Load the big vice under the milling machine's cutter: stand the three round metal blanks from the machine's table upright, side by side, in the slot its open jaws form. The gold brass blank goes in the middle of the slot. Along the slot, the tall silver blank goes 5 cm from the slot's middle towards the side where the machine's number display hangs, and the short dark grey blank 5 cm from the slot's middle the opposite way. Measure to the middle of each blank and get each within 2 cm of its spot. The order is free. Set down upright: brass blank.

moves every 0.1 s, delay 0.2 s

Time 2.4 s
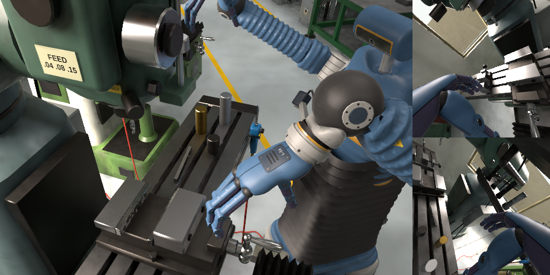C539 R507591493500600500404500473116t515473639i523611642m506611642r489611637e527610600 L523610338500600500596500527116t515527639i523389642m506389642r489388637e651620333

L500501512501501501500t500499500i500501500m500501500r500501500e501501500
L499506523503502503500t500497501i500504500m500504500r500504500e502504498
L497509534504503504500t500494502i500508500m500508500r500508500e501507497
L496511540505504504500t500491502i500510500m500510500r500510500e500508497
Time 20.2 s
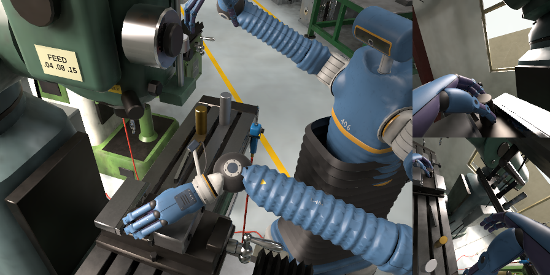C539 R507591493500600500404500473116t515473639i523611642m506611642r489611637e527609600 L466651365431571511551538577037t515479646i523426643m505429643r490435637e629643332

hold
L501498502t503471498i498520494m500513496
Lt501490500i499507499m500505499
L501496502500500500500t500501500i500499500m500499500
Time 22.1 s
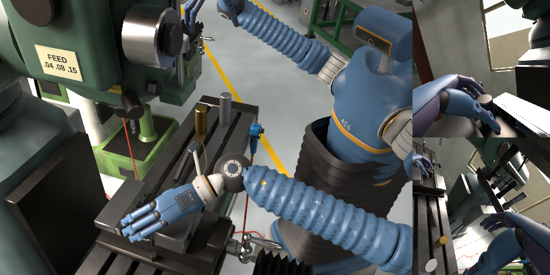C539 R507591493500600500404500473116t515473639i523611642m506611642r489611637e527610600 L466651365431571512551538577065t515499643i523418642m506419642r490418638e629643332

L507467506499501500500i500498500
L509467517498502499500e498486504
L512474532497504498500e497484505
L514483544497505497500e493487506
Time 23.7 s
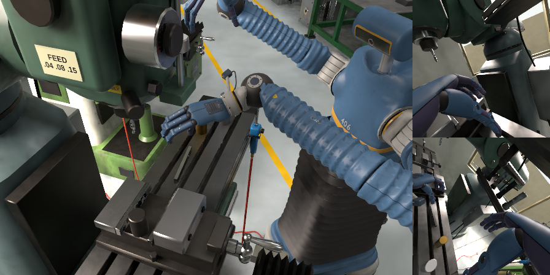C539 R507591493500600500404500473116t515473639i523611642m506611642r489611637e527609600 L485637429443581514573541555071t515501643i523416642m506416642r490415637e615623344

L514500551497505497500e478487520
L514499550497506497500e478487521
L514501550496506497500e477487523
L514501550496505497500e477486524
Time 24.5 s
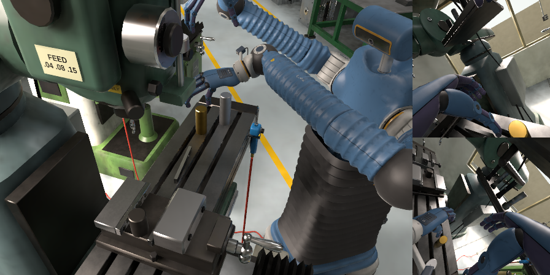C539 R507591493500600500404500473116t515473639i523611642m506611642r489611637e527609600 L496640469452587513583539540071t515501643i523416642m506416642r490415637e600612360

L504510511499502499500
L503502503
hold
hold
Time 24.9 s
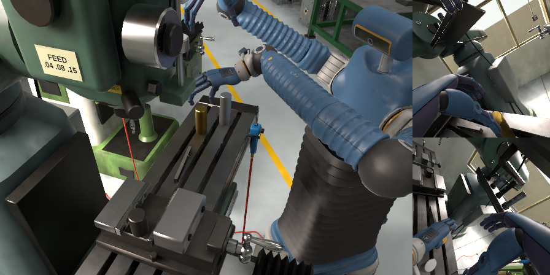C539 R507591493500600500404500473116t515473639i523611642m506611642r489611637e527609600 L498646477454588512585539536071t515501643i523416642m506416642r490415637e594610366

hold
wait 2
L501499499
hold
L502498499
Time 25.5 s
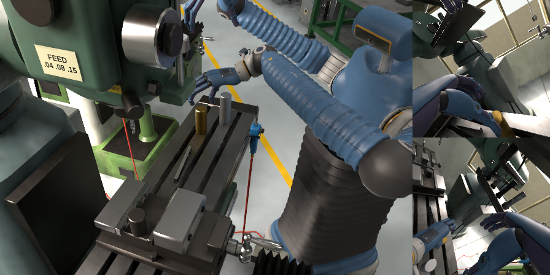C539 R507591493500600500404500473116t515473639i523611642m506611642r489611637e527609600 L498646477454588513585539536071t515501643i523416642m506416642r490415637e594610366

hold
hold
L501509501
L502519502
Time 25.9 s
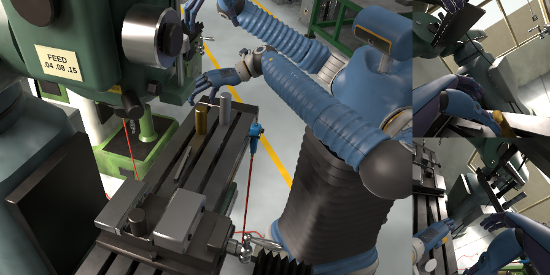C539 R507591493500600500404500473116t515473639i523611642m506611642r489611637e527609600 L498646477454588513585539536071t515501643i523416642m506416642r490415637e594611366

L502525502e492513499
L502526502e493512499
L503523503
L503516503
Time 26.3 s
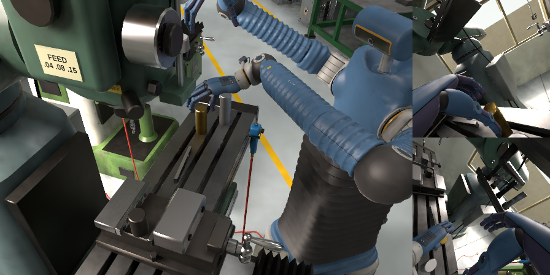C539 R507591493500600500404500473116t515473639i523611642m506611642r489611637e527609600 L499656478454588513585539536071t515501643i523416642m506416642r490415637e592615365

L501507501
L501502500
hold
hold
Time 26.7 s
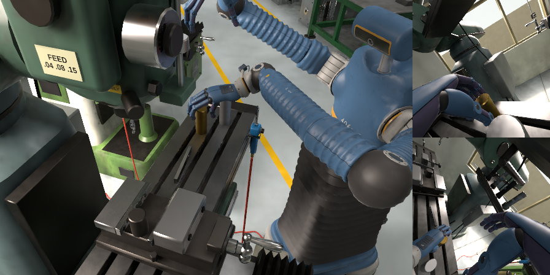C539 R507591493500600500404500473116t515473639i523611642m506611642r489611637e527609600 L499661478454588513585539536071t515501643i523416642m506416642r490415637e590617365

Li500502500m500502500r500502500
Lt500496500i500505500m500505500r500505500
Lt500493501i500509500m500509500r500509500
Lt500490501i500510500m500511500r500510500
Lt500489501i500511500m500511500r500511500
Lt500489501i500511500m500511500r500511500
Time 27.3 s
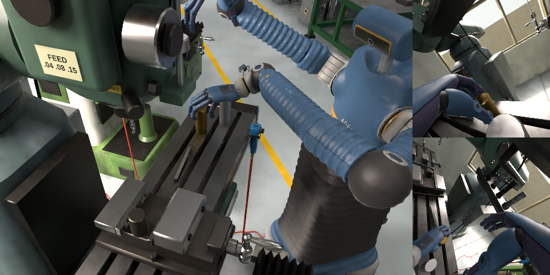C539 R507591493500600500404500473116t515473639i523611642m506611642r489611637e527609600 L499661478454588513585539536056t515495644i523424642m506424642r490424638e590617365

Lt500489501i500499500m500500499r500511500
Lt500499500i499502499m500501499r500504500
Lt500485502i498510497m500506498r500501500
Lt501470500i498522494m500513496
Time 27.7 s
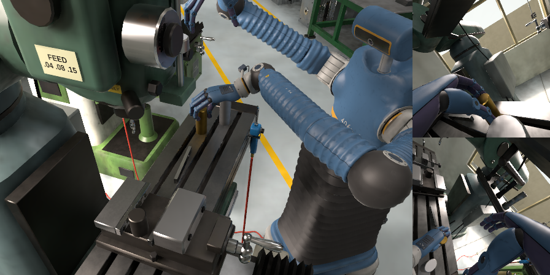C539 R507591493500600500404500473116t515473639i523611642m506611642r489611637e527609600 L499661478454588513585539536044t515486644i524426643m506428642r490436638e590617365

Lt502456497i497527491m500516495
hold
Lt503459495i497527490m499516494r500501500
hold
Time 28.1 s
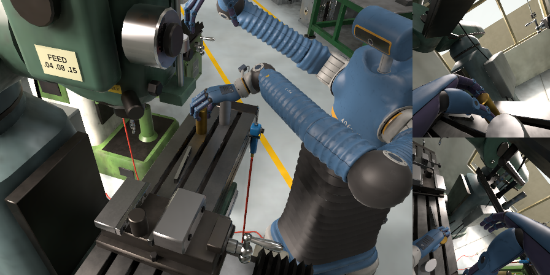C539 R507591493500600500404500473116t515473639i523611642m506611642r489611637e527609600 L499661478454588513585539536037t514481646i523428642m506429643r490435638e590617365

Lm500517494
L501496500
L501488500
L501478499t505461496e504492501
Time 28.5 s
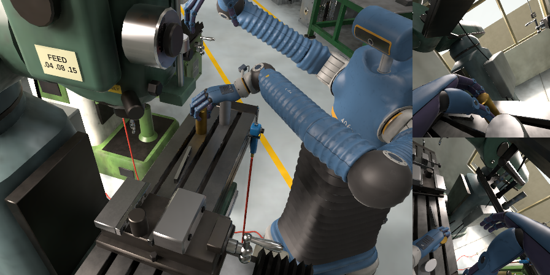C539 R507591493500600500404500473116t515473639i523611642m506611642r489611637e527609600 L499661478455588513585539536037t513481646i525428642m506429643r490436638e590617365

L501466496500498501500e507486501
L502457491500496501500t508460496e509485501
L499457479500495501500e513489495
L494465465500493500500e517494488
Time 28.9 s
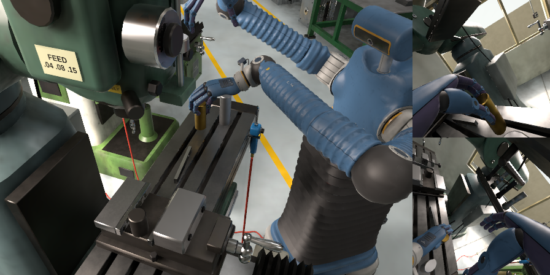C539 R507591493500600500404500473116t515473639i523611642m506611642r489611637e527609600 L498650477454588512584539538037t512481646i525429642m506429643r490436638e593612366

L490474455500493500500e518499485
L489481452500493501500e518504483
L489485451500492501500e516506484
L490485452499492501500e515506485
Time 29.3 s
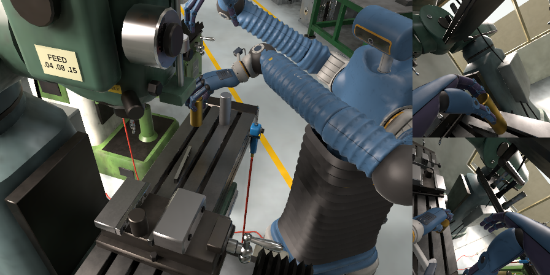C539 R507591493500600500404500473116t515473639i523611642m506611642r489611637e527609600 L494640459453588507580538547037t514481646i525429642m506429643r490436638e601611360

L490485453499493501500t507460496i495527491e514506486
L490485453500492500500e513506487
L490486452500492500500e512506489
L489487452499492501500e511506490
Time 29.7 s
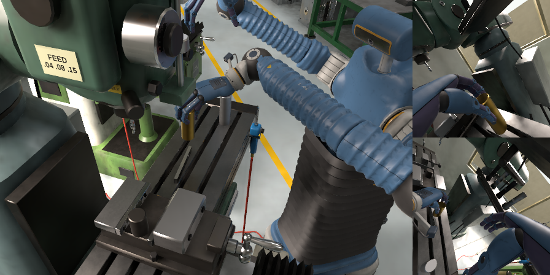C539 R507591493500600500404500473116t515473639i523611642m506611642r489611637e527609600 L489635437453588502574538556037t515481646i523429643m506430643r490436638e608613353

L488488452499492501500t505459495m500514495e509507491
L488489453500493501500e508506492
L488491453500493501500e506507493
L487493453499492501500e503508494
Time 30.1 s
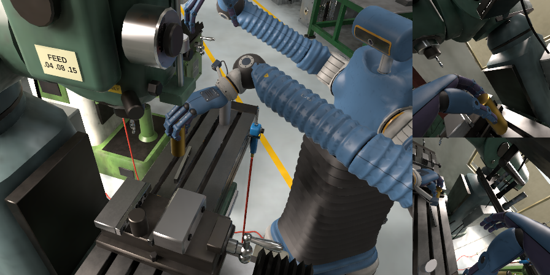C539 R507591493500600500404500473116t515473639i523611642m506611642r489611637e527609600 L483633416453588496567538563037t516482646i523429643m505431643r490436638e614615349

L485496453499492500500e500508496
L485497454500493500500t503459495e500506497
L486498458500493501500e499506498
L487498462499493501500e496507499
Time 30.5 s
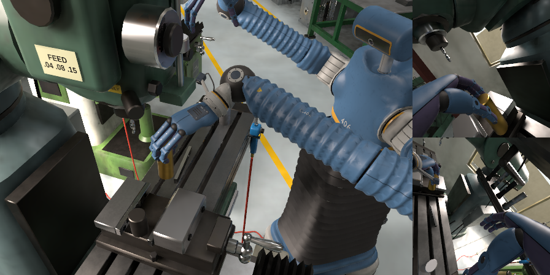C539 R507591493500600500404500473116t515473639i523611642m506611642r489611637e527609600 L476633394454588491560538571037t516482646i523429643m505431643r490436638e616618346

L490499469499495501500e495506500
L493498477499496501500e496504500
L497497488e496503501
L500495498e496501502
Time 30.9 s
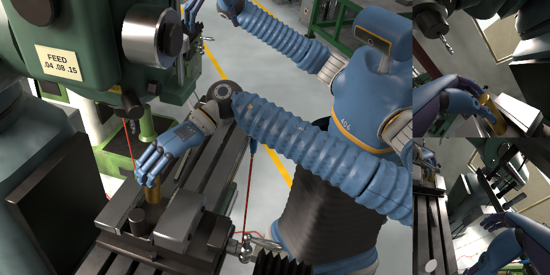C539 R507591493500600500404500473116t515473639i523611642m506611642r489611637e527609600 L472634380454588488554539575037t515482646i523429643m505430643r490436638e616620345

Le496501502
hold
hold
hold
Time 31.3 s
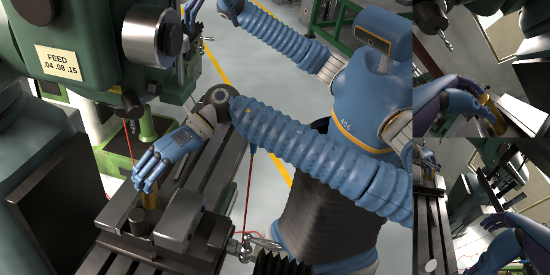C539 R507591493500600500404500473116t515473639i523611642m506611642r489611637e527609600 L471634378454588487553539575037t514482646i523429643m505430643r490436638e616621345

L502495503
hold
hold
hold
L500498498500500500500
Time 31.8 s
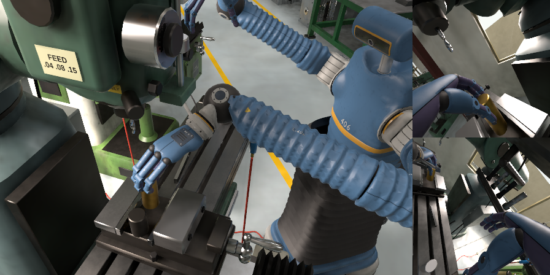C539 R507591493500600500404500473116t515473639i523611642m506611642r489611637e527609600 L471634379454588487553539575037t514482646i523429643m505430643r490436638e616621345

L499503494
L499507494
L500507497500500500500
L501505499
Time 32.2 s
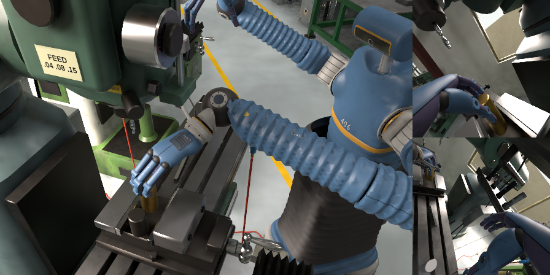C539 R507591493500600500404500473116t515473639i523611642m506611642r489611637e527609600 L470637376454588487553539575037t514482646i523429643m505430643r490436638e616622344

L502503501t504460495i498526491e496502501
L502501502e497501501
L502500502e496502501
Le496503501
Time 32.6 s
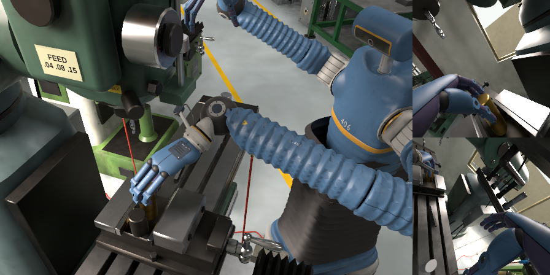C539 R507591493500600500404500473116t515473639i523611642m506611642r489611637e527609600 L469641376455588487553538575037t514481645i524429643m506430643r490436638e616623344

hold
L501496502
hold
L501499502t504471499i497521494m500512496
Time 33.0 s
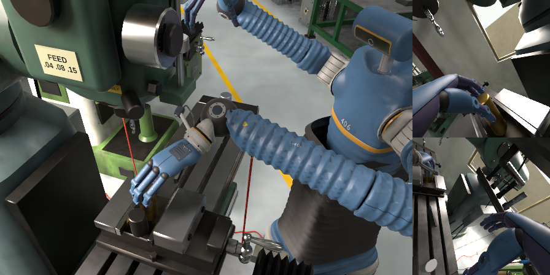C539 R507591493500600500404500473116t515473639i523611642m506611642r489611637e527609600 L470642376455588487553538575037t514481645i524428643m506429644r490436638e616624343

Lt501490501i499507499m500504499
Lt500501500i500499500m500499500
Lr500499500
Lt500500499i500499500m500499500r500498500
